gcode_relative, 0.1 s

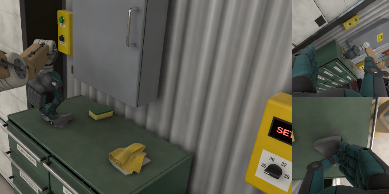R 644 -351 51, 0 0 -100, -64 76 0, 0, tips 0 -16 178, 43 5 182, 14 6 182, -14 6 182, -43 5 182. L 646 133 100, 42 -91 -3, -44 -23 87, 156, tips 0 96 180, 43 -93 184, 14 -93 184, -14 -93 184, -43 -93 184. Camera -474 -667 634, 91 -8 -40, -4 -99 9

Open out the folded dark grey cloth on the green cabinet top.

T1 G91 G1 X2.3 Y2.1 Z4.7
T2 G91 G1 X0.4 Y-0.1 Z-0.2
